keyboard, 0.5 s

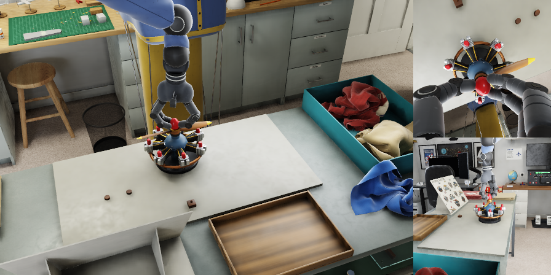R -116 855 1143, -8 100 1, -99 -8 10, 19, tips 0 -23 158, 15 18 160, -15 20 160. Base. Camera 1014, -1 62 78, 100 1 0

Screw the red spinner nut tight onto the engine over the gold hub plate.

> e54 x15
